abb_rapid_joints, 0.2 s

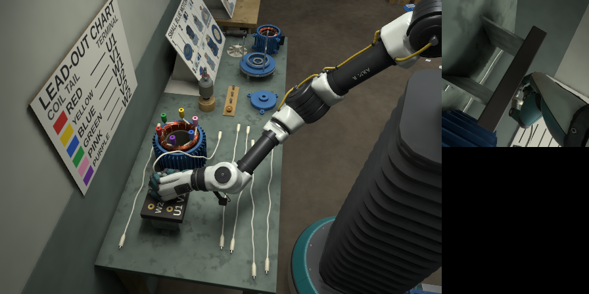R joints -1 38 58 -52 -47 28, 341 -713 120, -30 -92 -25, 95 -29 -7, 0, tips 17 35 106, 21 56 108, 7 45 62, -10 43 56, -22 42 51. Torso joints 458. Base. Camera 752 -300 911, -58 -28 -77, -44 90 0
MoveAbsJ [-1.2,38.0,58.0,-51.8,-47.0,28.3], vmax, fine, tool0;
g_MoveTo 0.0;
Set_thumb [17.3,35.3,105.6];
Set_index [20.6,55.6,108.4];
Set_middle [6.6,45.0,62.1];
Set_ring [-9.9,43.0,56.1];
Set_little [-21.9,41.7,50.7];
Set_torso [458.1];
Set_base [0.0,0.0,0.0];

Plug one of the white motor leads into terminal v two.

MoveAbsJ [-1.2,37.7,57.5,-52.2,-46.7,28.7], vmax, fine, tool0;
Set_thumb [19.9,45.0,100.9];
Set_index [20.8,43.5,100.3];
Set_middle [6.6,45.0,62.0];
Set_ring [-10.0,42.4,56.7];
Set_little [-21.6,41.7,50.5];
Set_base [-0.1,0.0,0.0];
